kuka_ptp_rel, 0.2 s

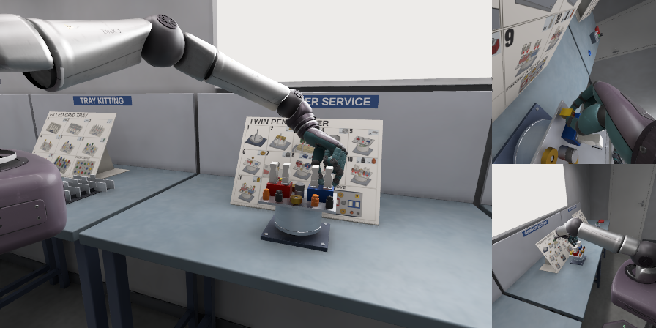R joints -9 74 -47 52 -1 65 54, 639 -238 121, -45 -15 -88, 31 -95 1, 3, tips 15 34 124, 16 58 126, 7 45 64, -10 43 57, -22 42 51. Torso joints 786. Base. Camera 38 -441 311, 78 59 -23, 60 -80 1

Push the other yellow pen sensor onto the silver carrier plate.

PTP_REL {A1 0.06, A2 0.03, A3 0.01, A4 -0.04, A5 0.00, A6 -0.03, A7 -0.01}
GRIP(3.3)
SET_thumb({thumb_x -2.0, thumb_y -25.2, thumb_z 9.5})
SET_index({index_x -4.8, index_y 24.1, index_z 10.4})
SET_middle({middle_x -0.5, middle_y 0.0, middle_z -1.1})
